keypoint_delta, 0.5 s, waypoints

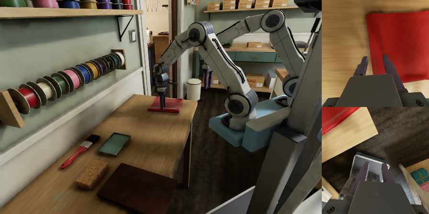R 277 404 1004, 0 100 -1, 78 0 63, 30. L -9 500 929, 0 100 0, 24 0 97, 36. Camera 537, -2 48 88, 100 4 0

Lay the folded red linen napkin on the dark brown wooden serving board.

R500500500 L500525500497500488503500511
